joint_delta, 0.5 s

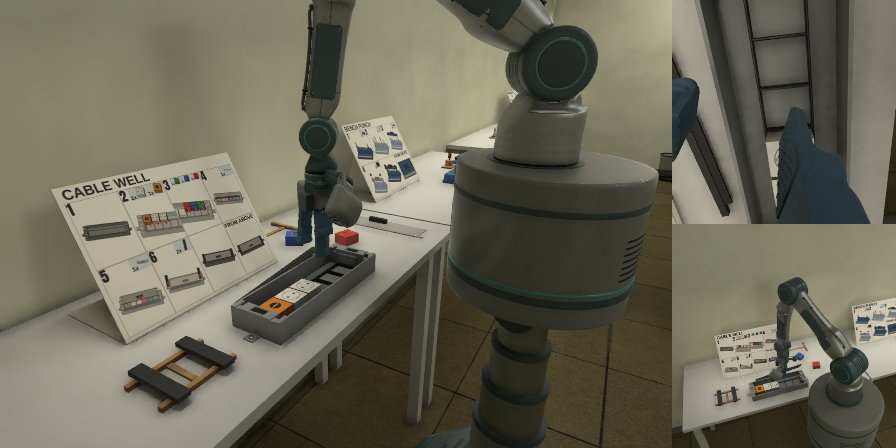R joints -40 49 124 -1 7 -40, 353 270 92, 0 0 -100, -99 17 0, 59. Torso joints 296. Base. Camera -299 871 469, 67 -66 -34, -70 -71 0

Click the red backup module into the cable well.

R590500497508504609497 B500500500
